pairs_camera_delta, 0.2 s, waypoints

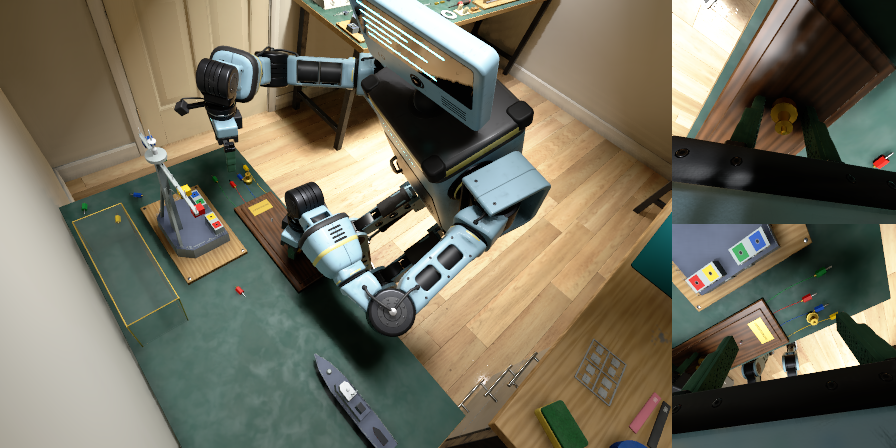R -287 -189 949, -17 58 80, -40 -78 48, 110. L -107 65 1002, -17 57 80, -43 69 -58, 42. Base. Camera 889, 17 -58 -80

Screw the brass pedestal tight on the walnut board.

R: position x=+0 y=+0 z=+0 | L: position x=+0 y=+0 z=+0 rotation rx=+0.0 ry=+0.0 rz=+0.0 grip=-6 | base forward=+0 left=+0 turn_left=+0.0
